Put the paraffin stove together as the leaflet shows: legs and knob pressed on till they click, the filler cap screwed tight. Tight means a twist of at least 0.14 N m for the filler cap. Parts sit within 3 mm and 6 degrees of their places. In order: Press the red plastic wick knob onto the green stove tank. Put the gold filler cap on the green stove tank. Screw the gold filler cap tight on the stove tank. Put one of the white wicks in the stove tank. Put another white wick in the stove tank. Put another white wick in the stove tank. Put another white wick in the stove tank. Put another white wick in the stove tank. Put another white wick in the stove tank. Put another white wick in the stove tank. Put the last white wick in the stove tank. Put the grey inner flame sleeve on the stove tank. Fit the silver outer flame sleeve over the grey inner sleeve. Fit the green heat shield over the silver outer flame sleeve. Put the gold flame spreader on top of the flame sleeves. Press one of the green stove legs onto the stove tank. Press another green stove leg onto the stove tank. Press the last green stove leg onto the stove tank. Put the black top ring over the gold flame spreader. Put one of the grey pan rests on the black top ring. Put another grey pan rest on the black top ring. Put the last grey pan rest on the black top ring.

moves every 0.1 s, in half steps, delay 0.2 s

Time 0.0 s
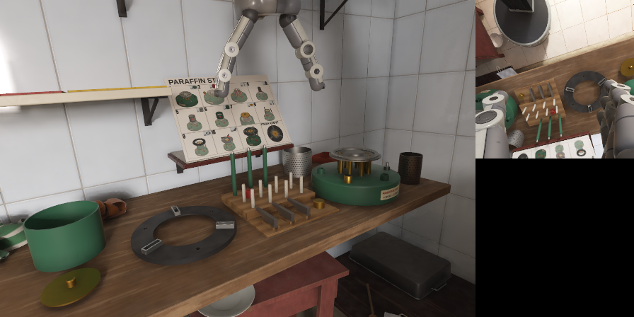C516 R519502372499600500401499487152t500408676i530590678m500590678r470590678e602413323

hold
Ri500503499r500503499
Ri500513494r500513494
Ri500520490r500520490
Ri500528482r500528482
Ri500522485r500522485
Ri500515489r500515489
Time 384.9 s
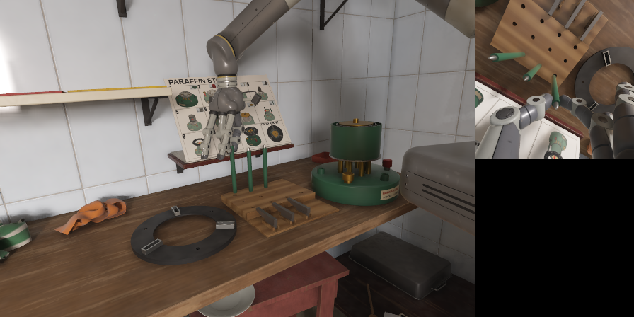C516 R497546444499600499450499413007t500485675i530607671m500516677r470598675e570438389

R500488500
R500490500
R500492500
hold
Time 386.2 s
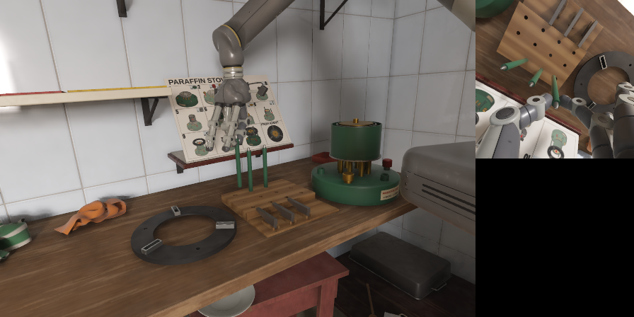C516 R504539441499600499448498414007t500485675i530607671m500516677r470598676e578430385

R568470475498506501500
R570474476498506501500
R578480480497506499500
R582484480497508499500
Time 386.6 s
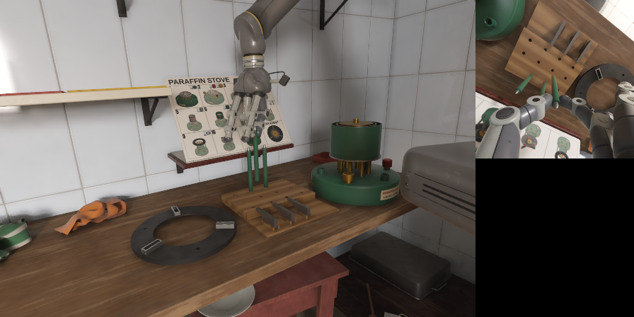C516 R519533436497600498444497417007t500485675i530607671m500516677r470598676e589421376

R587488481497508499500
R587490483497508499500
R588490484497508499500
R586490485499508498500
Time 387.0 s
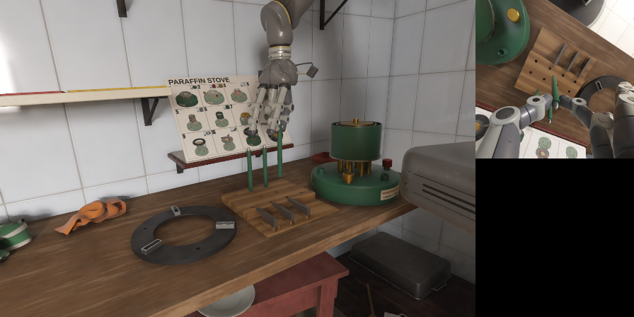C516 R535530433497600498440496420007t500485675i530607671m500516677r470598676e596416369

R586492485499508498500
R586492485499508498500
R586492483500508500500
R588490484500508500500
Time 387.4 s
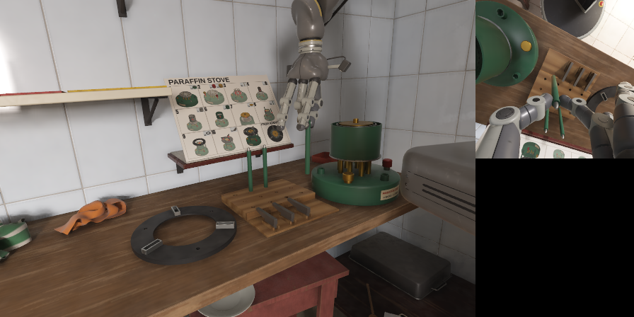C516 R557528429497600498435496424007t500485675i530607671m500516677r470598676e606411356

R589490486497508499500
R585494492497508499500
R579500501499508498500
R575502506499508498500
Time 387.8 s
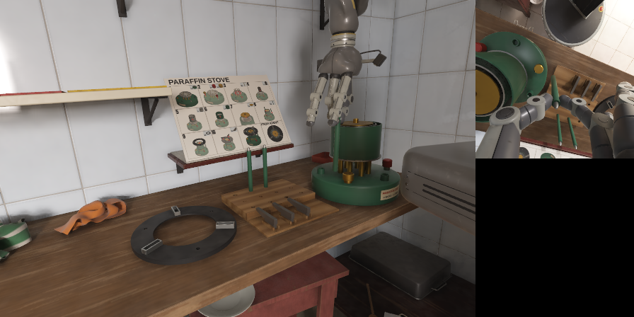C516 R576526425496600498431495428007t500485675i530607671m500516677r470598676e610409346

R570504510499506498500
R566506516499506498500
R565506519499506498500
R560506518499506498500
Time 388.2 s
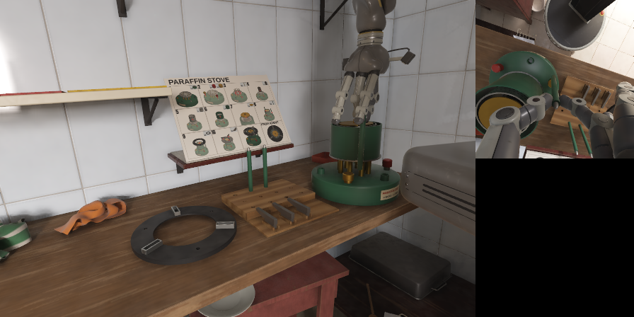C516 R591527427496600498427495432007t500485675i530607671m500516677r470598676e612408345

R558508517500506500500
R550510514502504499500
R538512511501504497500
R524512506
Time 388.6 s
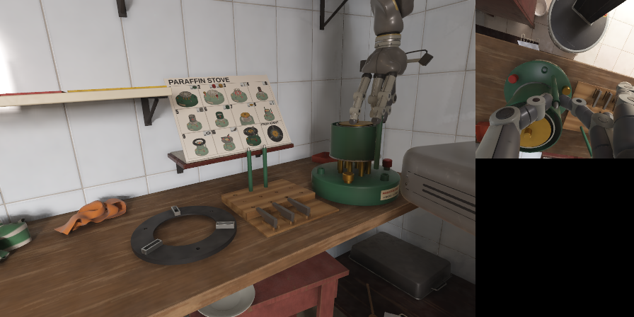C516 R604528431496600497424495435007t500485675i530607671m500516677r470598676e613409348

R512512504
R504508500500500500500
R502504499
hold
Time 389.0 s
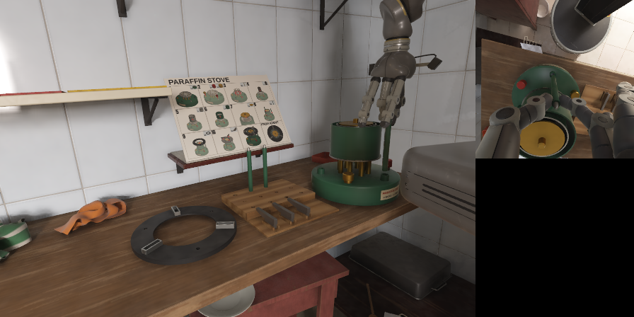C516 R610531432496600498423496436007t500485675i530607671m500516677r470598676e614409351

hold
hold
R500502500
R500504500
R499506498
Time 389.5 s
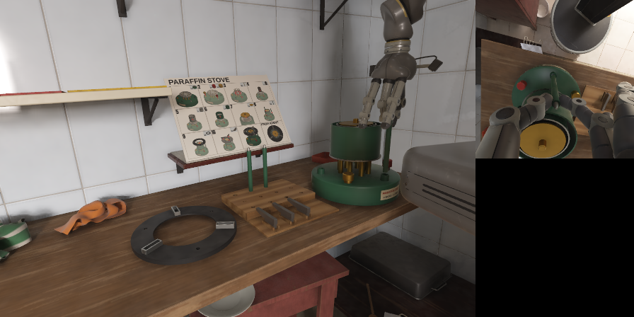C516 R611532432496600498423496436007t500485675i530607671m500516677r470598676e614409351

R499506498
R499508498
R500508500
R500506500
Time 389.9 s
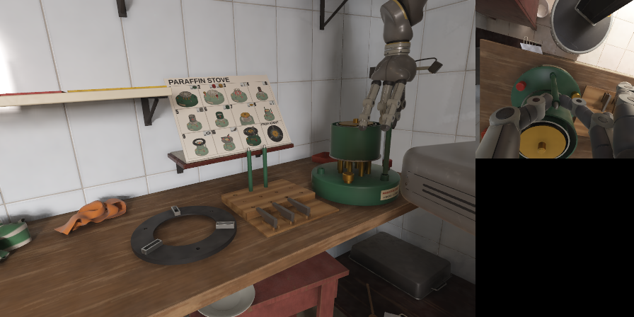C516 R610533432496600498423496436007t500485675i530607671m500516677r470598676e614409351

R500506500
R500508500
R500508500
R500508500
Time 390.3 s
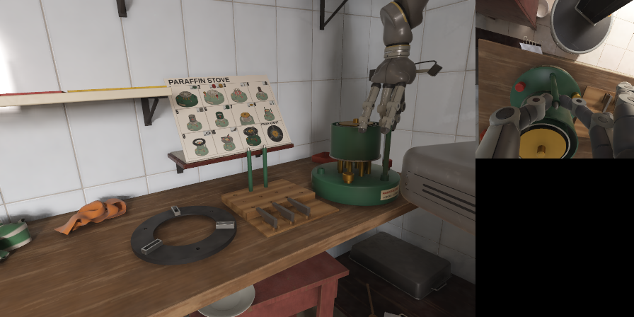C516 R610535432496600498423496437007t500485675i530607671m500516677r470598676e614410352

R501508497
R501510497
R500508500
R500508500
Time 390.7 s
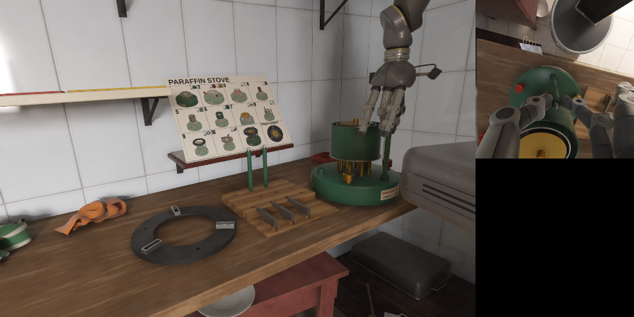C516 R611537432496600498423496437007t500485675i530607671m500516677r470598676e614410354

R500508500
R501510497
R499498498
hold
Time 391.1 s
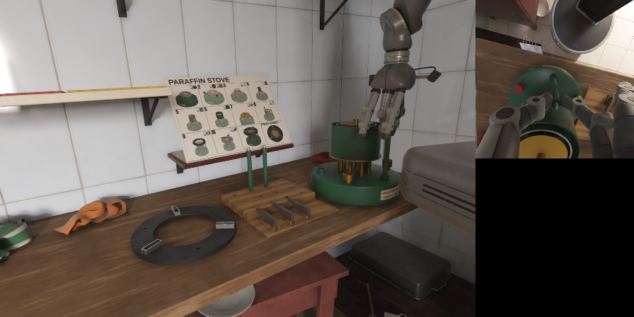C516 R611538432496600498423496436007t500485675i530607671m500516677r470598676e614410354

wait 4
R501500497
hold
hold
R501502497
R501504497
hold
R501504497
R499506498
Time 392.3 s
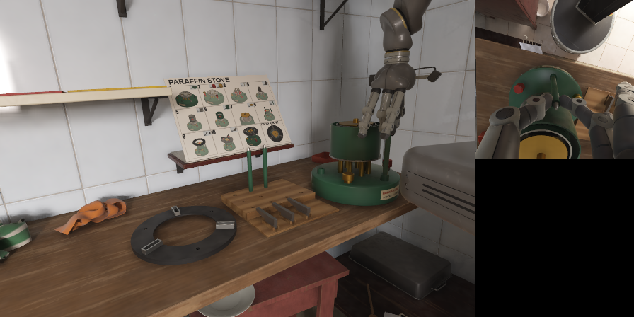C516 R611538432496600498423496436007t500485675i530607671m500516677r470598676e614410354

hold
hold
R501508497
hold
R500500500
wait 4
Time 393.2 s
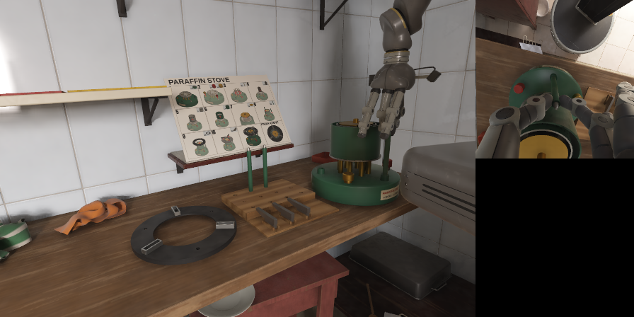C516 R611538432496600498423496436007t500485675i530607671m500516677r470598676e614410355

hold
hold
R500500496
hold
R499498496
hold
R501496497
hold
R499500498
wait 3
R501498497
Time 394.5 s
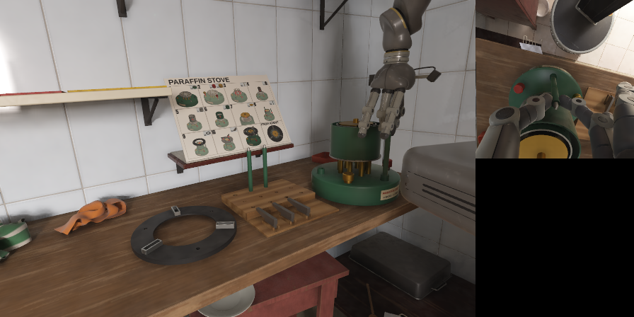C516 R610538432496600498423496436007t500485675i530607671m500515677r470598676e614410354

hold
R500500500
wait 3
Rm500473488r500499500
Rt500509496m500487495
Rt500499500i500501500m500499500r500501500
Rt500498500m500501500r500501500
Rt500497500m500503500
Rt500497500i500500501m500503500
Rt500492500i500505497m500507500r500509495
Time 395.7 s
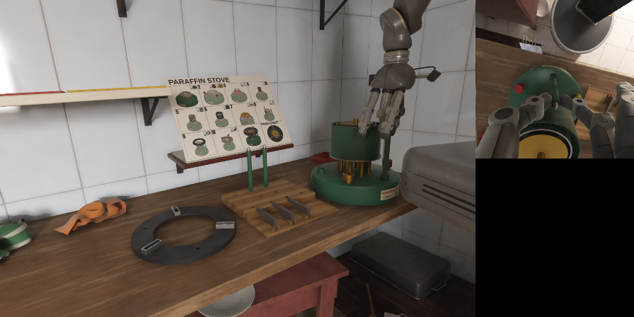C516 R610538432496600498423496436011t500483675i530607671m500517677r470598676e614410355

Rt500492500i500511492r500515491
Ri500512491r500515490
Rm500502501r500514490
Ri500508493r500513490
